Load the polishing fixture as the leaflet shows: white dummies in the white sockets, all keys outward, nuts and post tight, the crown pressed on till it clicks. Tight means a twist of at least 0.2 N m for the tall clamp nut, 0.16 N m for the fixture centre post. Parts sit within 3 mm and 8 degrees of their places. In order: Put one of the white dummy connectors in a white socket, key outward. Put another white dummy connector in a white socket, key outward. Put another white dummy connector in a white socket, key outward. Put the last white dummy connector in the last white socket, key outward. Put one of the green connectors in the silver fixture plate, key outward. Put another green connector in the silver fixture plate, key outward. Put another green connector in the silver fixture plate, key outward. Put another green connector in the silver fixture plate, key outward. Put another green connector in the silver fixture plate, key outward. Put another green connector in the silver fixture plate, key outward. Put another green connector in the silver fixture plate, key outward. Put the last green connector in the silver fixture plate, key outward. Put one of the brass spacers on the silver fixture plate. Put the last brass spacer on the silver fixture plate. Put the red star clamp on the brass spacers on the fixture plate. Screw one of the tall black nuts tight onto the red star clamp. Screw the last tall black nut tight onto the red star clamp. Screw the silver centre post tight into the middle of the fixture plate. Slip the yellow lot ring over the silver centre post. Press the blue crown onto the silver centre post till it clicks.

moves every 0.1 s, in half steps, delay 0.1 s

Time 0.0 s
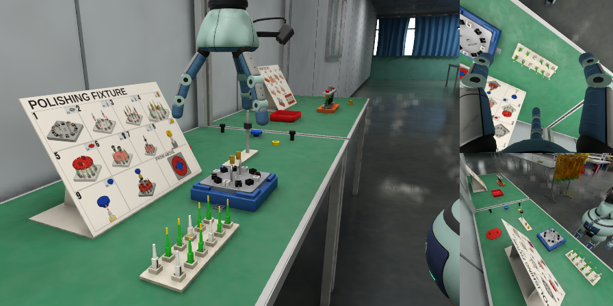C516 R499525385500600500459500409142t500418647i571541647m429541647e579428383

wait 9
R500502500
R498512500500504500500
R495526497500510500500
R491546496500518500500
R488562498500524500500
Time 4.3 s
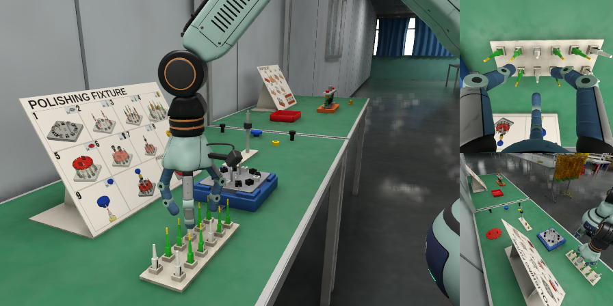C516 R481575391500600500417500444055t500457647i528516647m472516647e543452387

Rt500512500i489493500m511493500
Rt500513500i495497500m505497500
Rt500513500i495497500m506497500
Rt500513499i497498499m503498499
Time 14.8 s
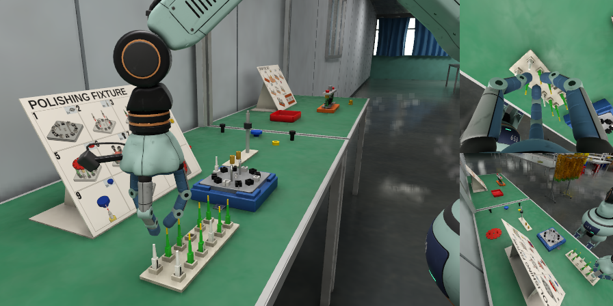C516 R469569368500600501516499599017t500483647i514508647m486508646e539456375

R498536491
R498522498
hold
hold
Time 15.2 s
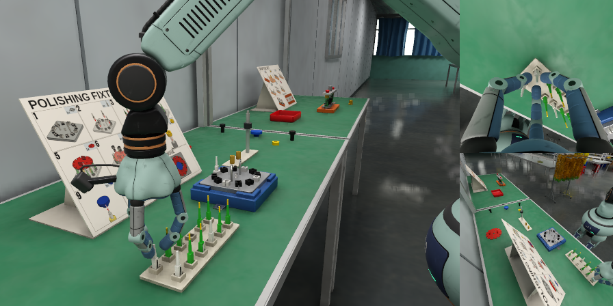C516 R469575366501600501521499598017t500483647i514508647m486508646e537459375

hold
hold
R500508500
R498516500t500504500i497498500m503498500
R498518502t500504498i496498498m504498498
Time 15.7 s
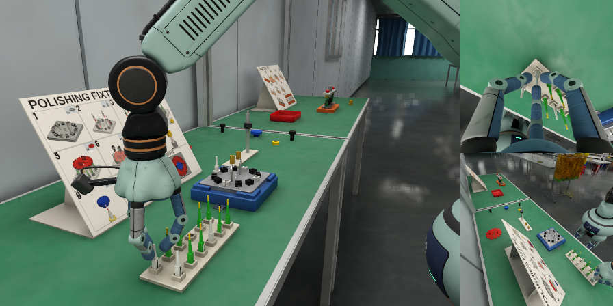C516 R469577366500600501521499598016t500484647i514508647m486508646e536460374

R498512502t500503500i497498500m503498500
R500506500t500503499i497498499m503498499
Rt500500501i500500501m500500501
Rt500502499i497498499m503498499
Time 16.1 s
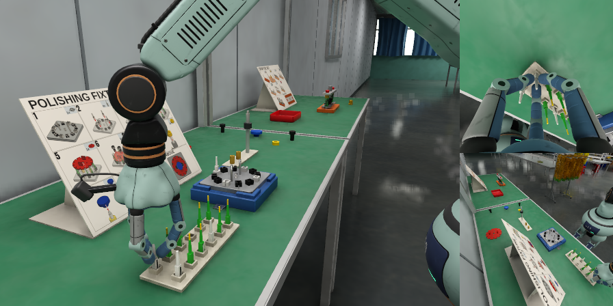C516 R468578366500600501521499598008t500488646i510506646m490506646e535461374

Rt500503501i497498501m502499501
Rt500504501m503498501
Rt500504501i497498501m503498501
Rt500501499i498499499m501499499
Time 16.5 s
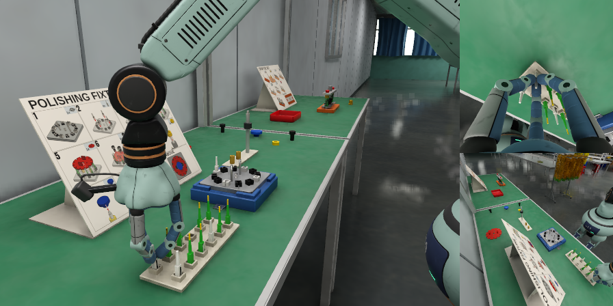C516 R468578366500600501521499598003t500491647i508505647m491505647e535461374

Rt500503498i495497497m504498497
hold
Rt500503498i496498497
hold
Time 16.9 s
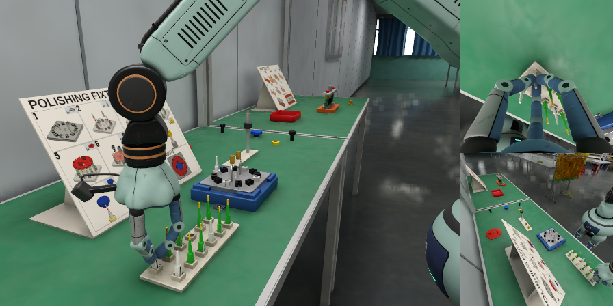C516 R468578366500600501521499598002t500491647i507504647m492505646e535461374

R500498500
R500484500
R500464500
R502442502
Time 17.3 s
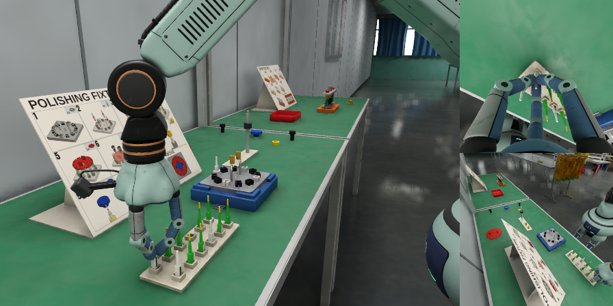C516 R468574366500600501521499598002t500491646i508504646m492505646e537459375

R506430509
R523438537
R542456567
R550470585
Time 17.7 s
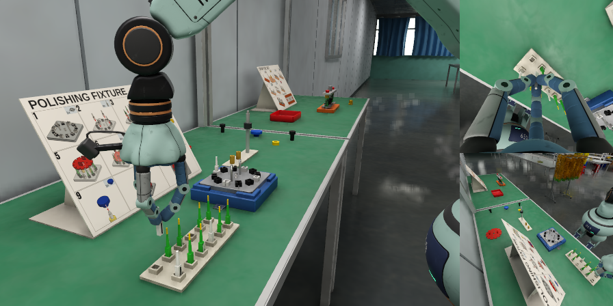C516 R473562374500600501521499598002t500491646i508504646m492505646e545449379

R553478592
R553482590
R555484592
R555484591
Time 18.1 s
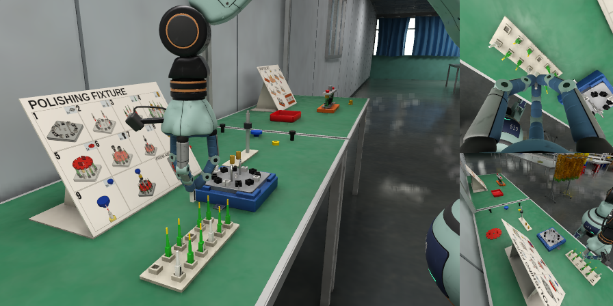C516 R485557394500600500521500598002t500491646i508504646m492505646e554442387

R554482588
R554482588
R554482588
R553482590
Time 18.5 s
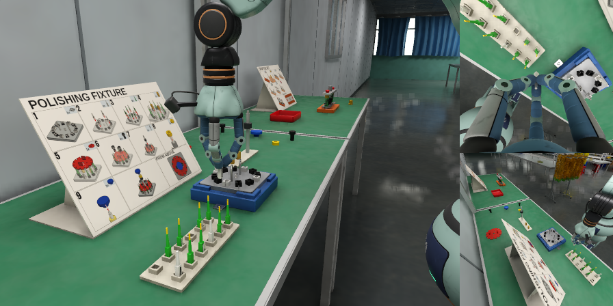C516 R497553413500600500521500598002t500491646i508504646m492505646e563437393

R553484590
R557484591
R558484589
R553496584
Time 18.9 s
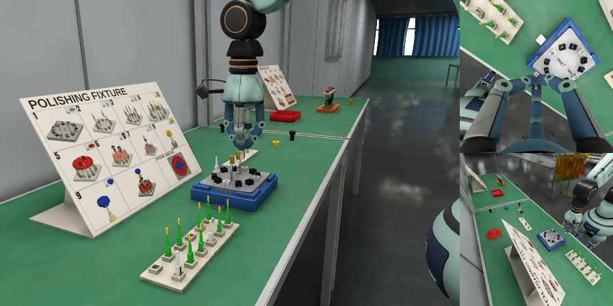C516 R510550433500600500521500598002t500491646i508504646m492505646e570434399

R543510570
R524524542
R507532514
R498522502
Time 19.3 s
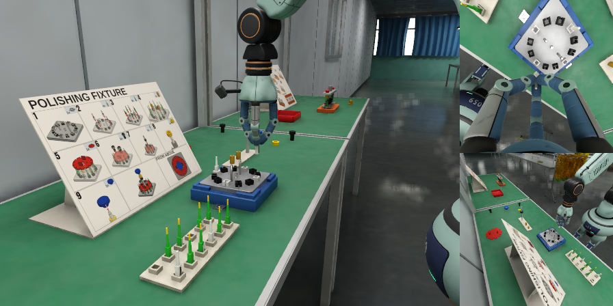C516 R516554443500600500521500598002t500491646i508504646m492505646e569436403

R498506500
hold
hold
hold
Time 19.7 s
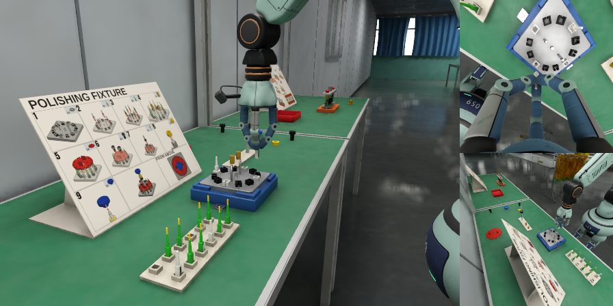C516 R516555443500600501521499598002t500491646i508504646m492505646e569436403

R498516500498498502500
R498534500
R500546502498498502500i497498499m504498498
R500546500498496502500
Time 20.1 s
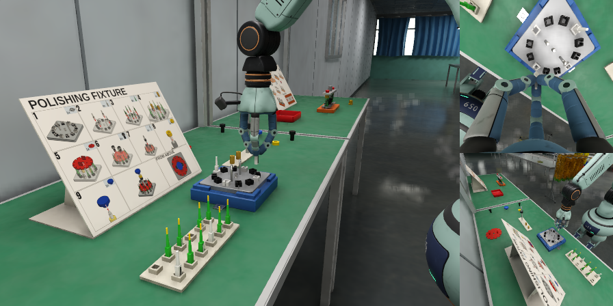C516 R515561443499600499520501598002t500491646i508504646m492505646e566439406

R500536500
R500524500
R500516498
R500514498
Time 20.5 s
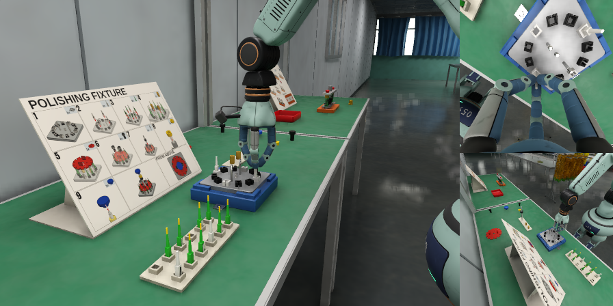C516 R515567443499600498518502598002t500491646i508504647m492505646e563442408

R500512500
R498512500
hold
R500502500
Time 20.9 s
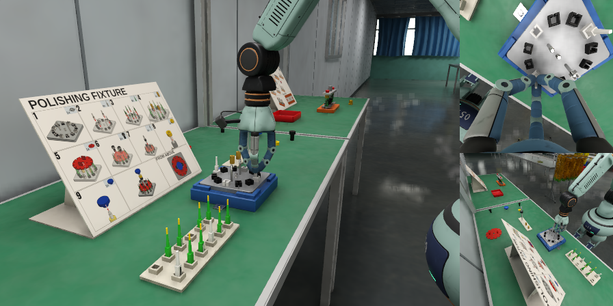C516 R515570443499600498519502598002t500491646i508504647m492505646e562443409

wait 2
Rt500501500i498499499m502499499
Rt500499500i499500500m501500500
Rt500498500i502501500m498501500
R500498500t500496500i504502500m496502500
R498482500t500494500i507504500m494503500
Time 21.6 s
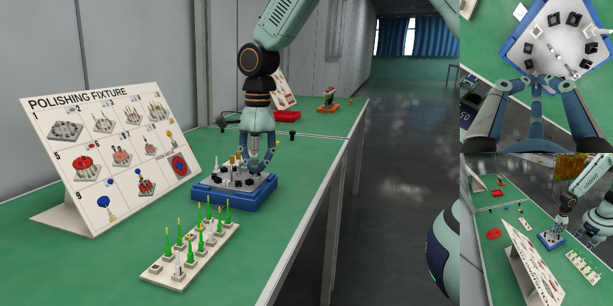C516 R515570443499600498518502598005t500489646i509505647m491505646e562442409

R495468493
R486464467500504500500i503502500
R474470438500506500500m499501500
R463486417500508498500
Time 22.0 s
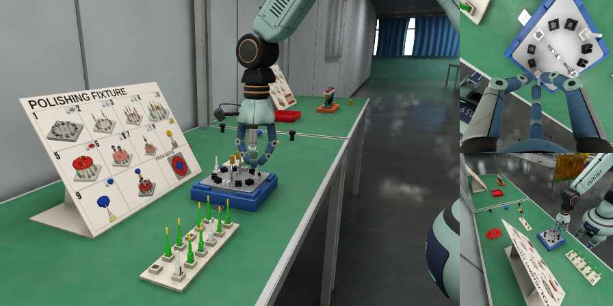C516 R513563438499600499520502598017t500484646i514508647m486508646e565439403

R458500406500510498500
R456508404500512500500
R458508404500512500500
R458506402498510500500
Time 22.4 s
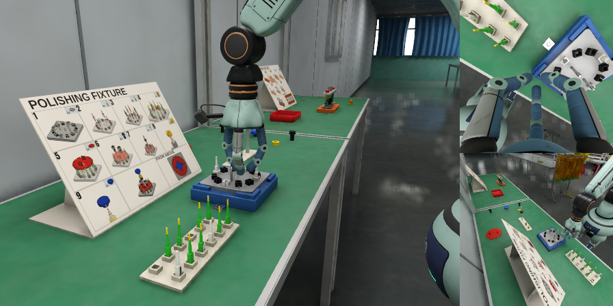C516 R504563418500600500528500596017t500484646i514508647m486508646e561439396

R455506399498510500500
R454508401500510502500
R456510402500510502500
R456510402500510500500
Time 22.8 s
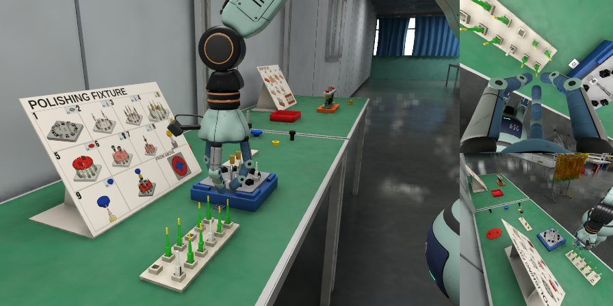C516 R494565396500600500535500594017t500484646i514508647m486508646e555441387

R456508402500512500500
R458508402498512500500
R458508402498510502500
R463516411500508502500
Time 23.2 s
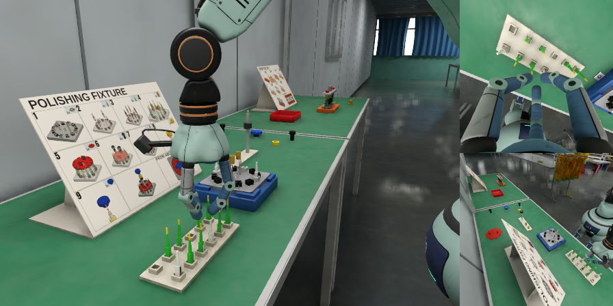C516 R485567375501600500543500590017t500484646i514508647m486508646e548446378

R467528422500508500500
R479538453
R491538484
R498522500
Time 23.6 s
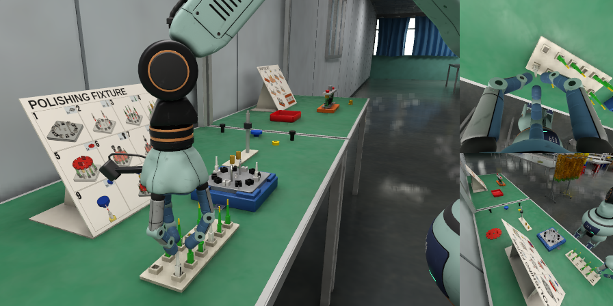C516 R479573361501600501547499588017t500484646i514508647m486508646e542453373

hold
R500502500
hold
hold
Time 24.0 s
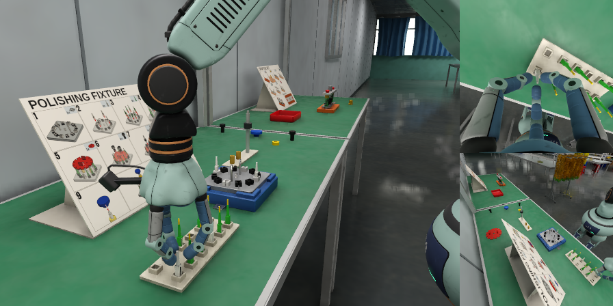C516 R479575361501600500547500588017t500484646i514508647m486508646e541453373

hold
R498506502
R496514501t500504500i497498500m503498500
R496516501t500503499i496497498m504498498
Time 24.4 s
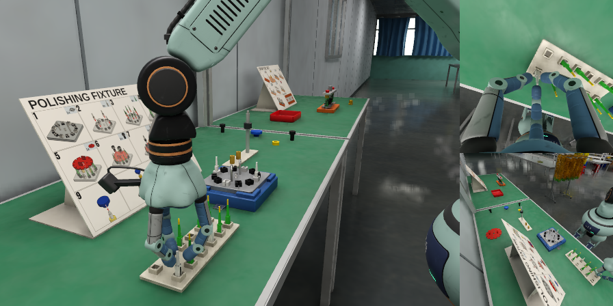C516 R478577361501600500547500588016t500485646i514508647m486508646e540454373

R498512500t500503500i497498500m503498500
Rt500502499i496498498m503498499
Rt500501501i500500501m500500501
Rt500502500i497498499m502498499
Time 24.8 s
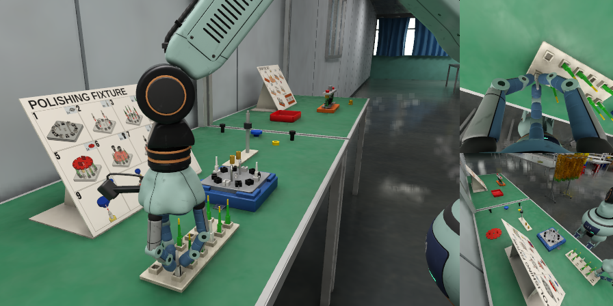C516 R478578361501600500547500588008t500488646i510506646m490506646e540455373

Rt500503501i498499501m502498501
Rt500504501i497498501m503498501
Rt500504501i497498501m501500501
Rt500505500i501501500m499501500
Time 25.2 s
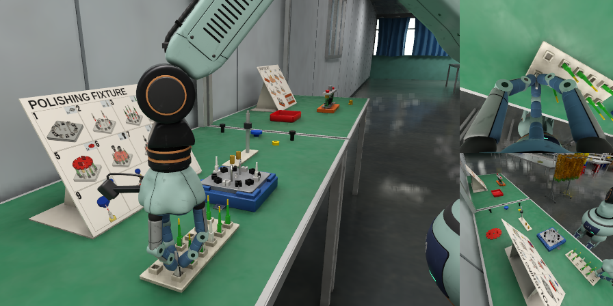C516 R478578361500600500547500588004t500491647i509505647m491505647e540455373

Rt500503498i496498497m505498497
Ri495497497m507497497
Rt500502498i493496497m508495497
Rm506496498
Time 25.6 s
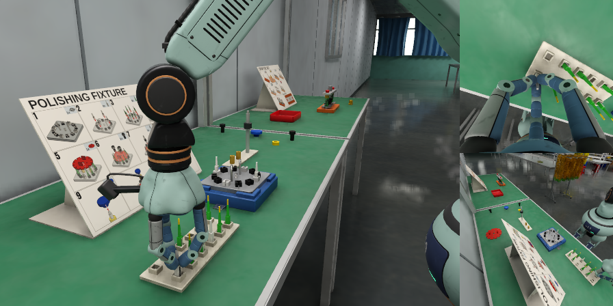C516 R478578361501600500547500588002t500492646i509504647m492504647e540455373

Rt500503499i494498498m506497498
Rm506498497
R500498500
R500484500
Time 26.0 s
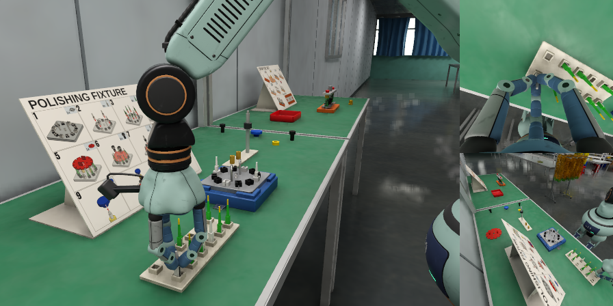C516 R478578361501600500547500588002t500492647i508504647m492504647e540455373

R500466500
R501442504
R504428513500496500500
R510442541500482500500
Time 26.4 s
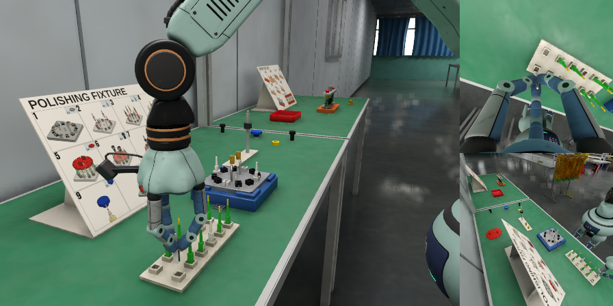C516 R478567362500600500546500589002t500492647i508504647m492504647e545449374

R517464569500470500500
R522480582500464500500
R526486583500462500500i493499497
R528490583500462498500
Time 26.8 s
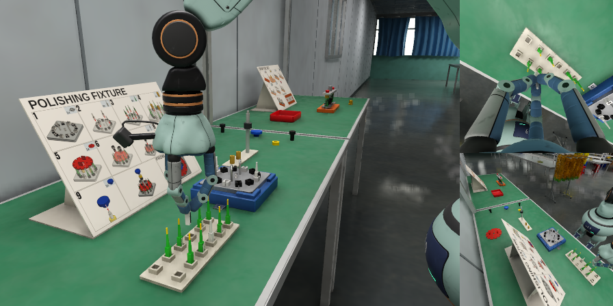C516 R483561379500600500522500598002t500493647i508504647m492504647e551444381

R528490585502462498500
R526490585502462500500
R526488583500462500500
R529488581500464498500
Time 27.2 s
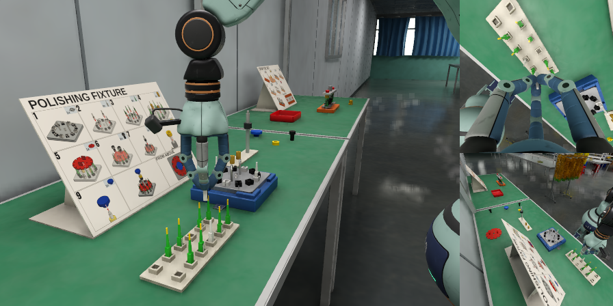C516 R489559397500600500493500600002t500493647i508505647m491504647e556441388

R529486581502462498500
R529488581502462500500
R529488581500464500500
R526490583500464498500
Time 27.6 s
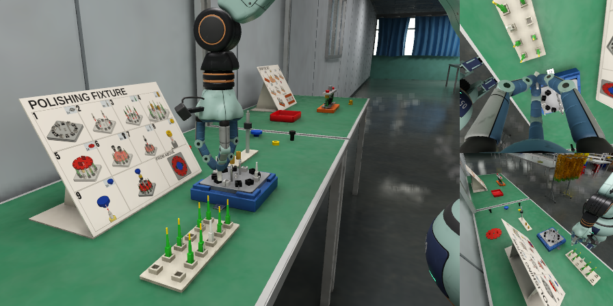C516 R496556415499600500466500594002t500493647i508505647m491504647e561439395

R524492582502462498500
R524492584502462500500
R524492584500462500500
R526492583500462498500
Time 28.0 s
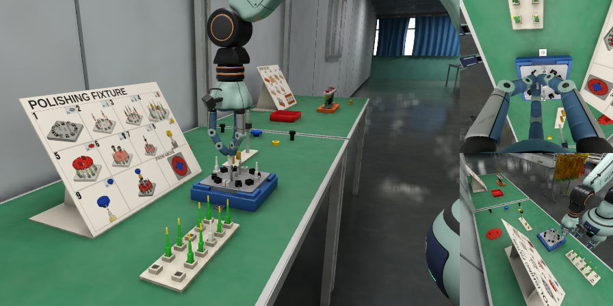C516 R501554434500600500440500580002t500493647i508505647m491504647e563439401

R526490583502462498500
R525488580502462500500
R525490580500462500500
R522502576500466500500
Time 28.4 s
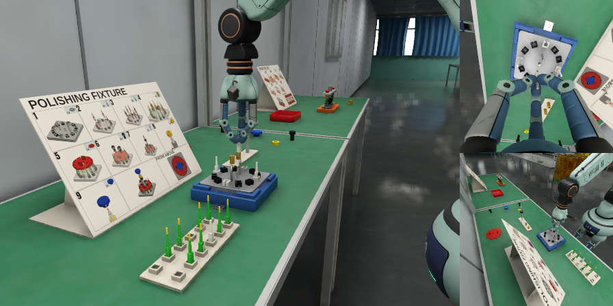C516 R507551452500600500420500560002t500493647i508505647m491504647e564441408

R519514567502470500500
R510526543502480500500
R503532515
R502522502
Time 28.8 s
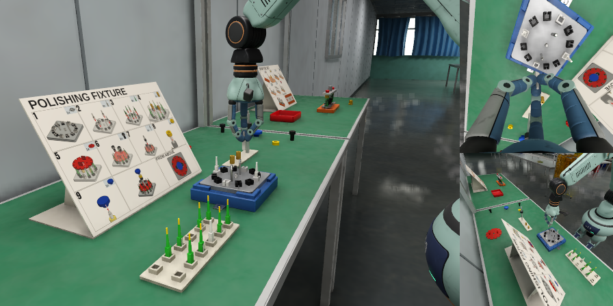C516 R510556461500600500412500547002t500493647i508505647m491504647e563445414

Rt500502499i493498496m507499497
hold
hold
hold
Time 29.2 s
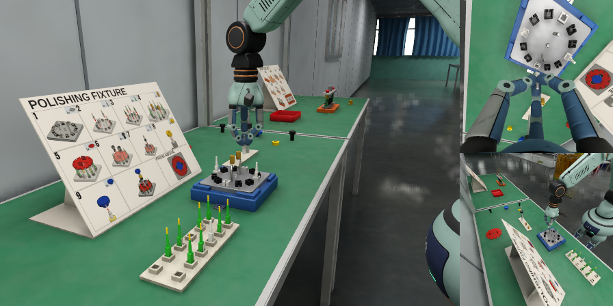C516 R510557461500600500412500547002t500493647i508505647m492505647e563445414

R500516500500496500500
R500532502500492502500
R500538502499492504500
R502536502499494504500
